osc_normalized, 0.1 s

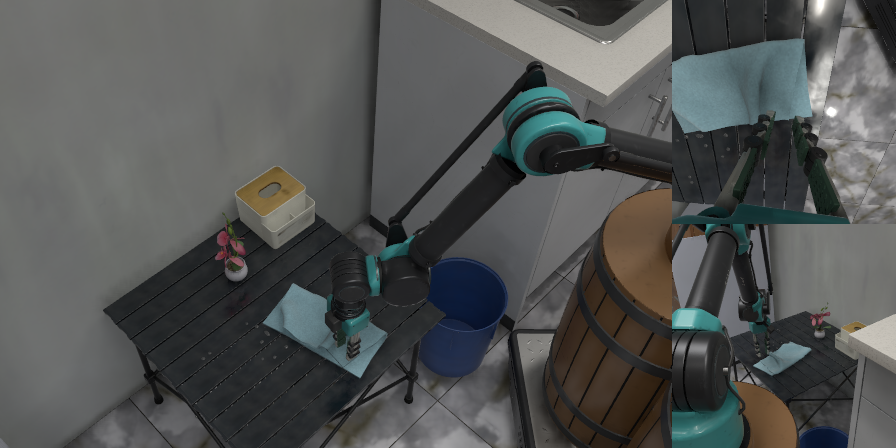R 148 680 496, 3 2 -100, -80 -59 -4, 28. Camera -718 691 1897, 65 1 -76, 1 -100 0

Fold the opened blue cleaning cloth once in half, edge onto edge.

[-0.006, -0.014, -0.011, 0.000, 0.000, 0.052, 0.45]
